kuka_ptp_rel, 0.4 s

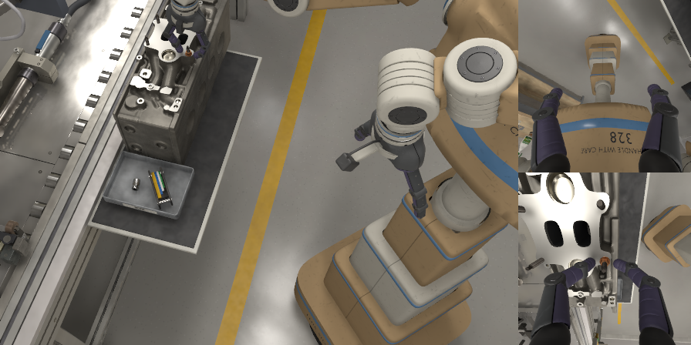R joints 45 40 43 39 -78 -98 -108, 377 -631 1103, 4 -4 -100, -64 76 -6, 26, tips 0 -22 146, 0 21 147. L joints 151 -18 -134 74 -12 80 -53, 313 -25 1416, -18 0 -98, 0 -100 0, 126, tips 0 75 146, 0 -74 147. Torso joints 762. Camera 681 193 2117, -25 -39 -88, -86 50 2

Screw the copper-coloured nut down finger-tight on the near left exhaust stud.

R: PTP_REL {A1 1.35, A2 2.55, A3 -5.91, A4 -3.52, A5 -3.52, A6 4.71, A7 -14.25}
R: GRIP(26.4)
